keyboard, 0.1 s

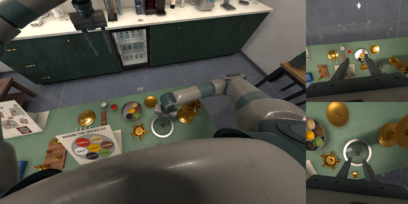R 76 696 257, 0 100 0, 98 0 -21, 44. L -268 344 517, 0 100 0, 96 0 28, 62. Base. Head -12 60. Camera 866, 0 87 50, 100 0 0

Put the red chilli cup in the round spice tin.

L> a7 f18 s8 q1 x15
